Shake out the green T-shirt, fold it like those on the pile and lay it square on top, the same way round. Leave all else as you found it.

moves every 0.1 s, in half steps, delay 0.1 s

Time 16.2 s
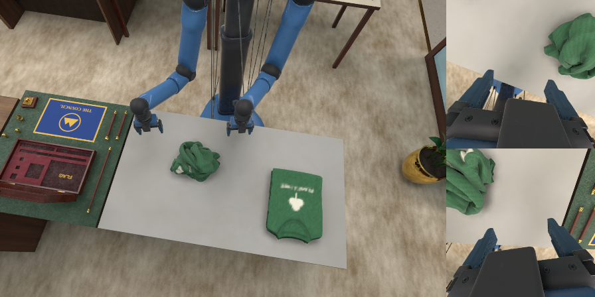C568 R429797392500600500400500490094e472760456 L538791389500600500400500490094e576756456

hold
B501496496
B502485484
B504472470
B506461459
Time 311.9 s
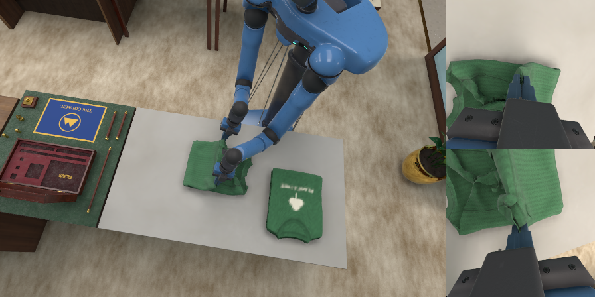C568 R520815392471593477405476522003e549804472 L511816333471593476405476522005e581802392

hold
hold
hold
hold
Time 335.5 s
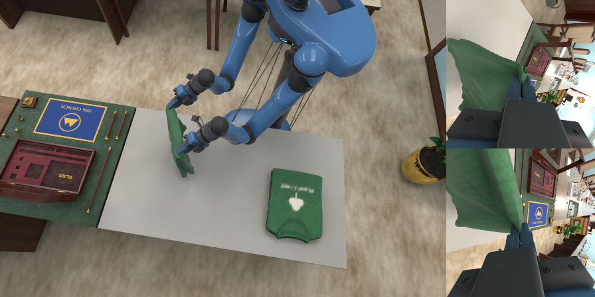C568 R454759407427565477437424485006e520786461 L470760353427565477437424486007e548791388

R469456515502488512500 L496454521500486512500
R473460513500488512500 L496456521501488511500
R475464512499490510500 L495462519501490511500
R480472509499492507500 L497470515500492509500
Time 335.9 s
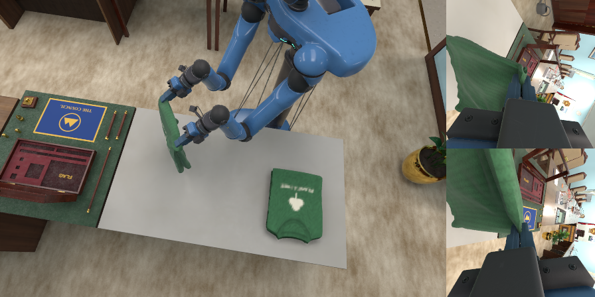C568 R448750410425559471445419479006e515784462 L468751357425559471445419480007e543788391

R487480505500494504500 L499480510500494504500
R495490503 L500490504499496503500
hold
R500500500501500502500
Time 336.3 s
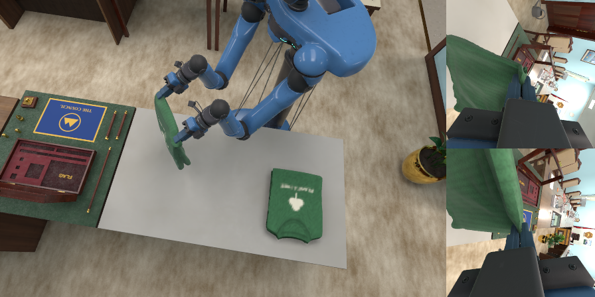C568 R446748411425558469446418478006e514783462 L468748358424557468447418478007e542788392

hold
hold
hold
hold
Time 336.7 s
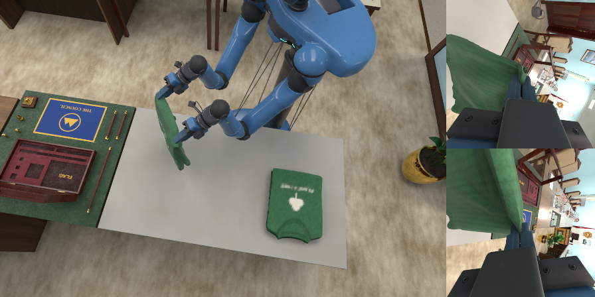C568 R446748411424558469447418478006e514783462 L468748358424557468447418478007e542788392

R503498501
hold
hold
hold
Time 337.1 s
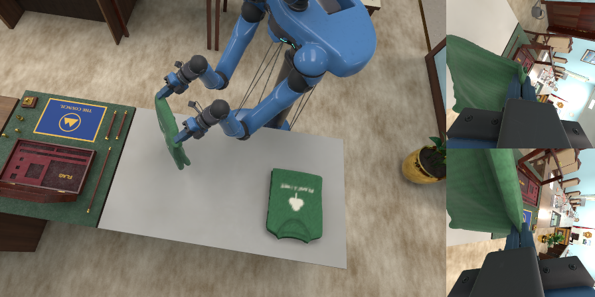C568 R446748411424558469447418478006e514783462 L468748358424557468447418478007e542788392

hold
hold
hold
R500498500 B499501505
B498502513
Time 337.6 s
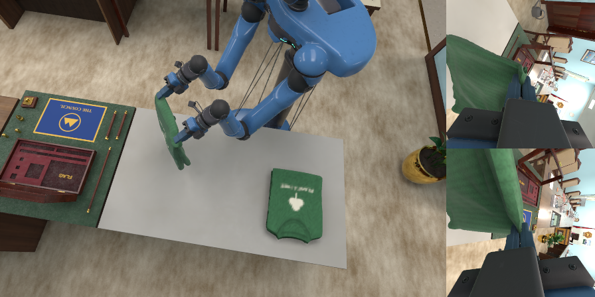C568 R446748411424558469447418478006e514783462 L468748358424557468447418478007e542788392

L502498499 B498503522
L503498498501500502500 B497505530
B496506539
B495507547
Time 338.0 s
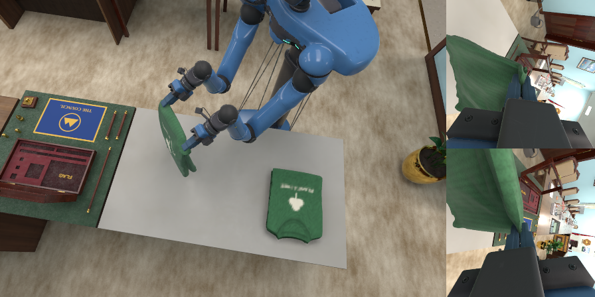C568 R455748396428558462449418473006e518783453 L482749346428557461449418473007e553788386

B494507554
B493508560
B493509567
B492510571
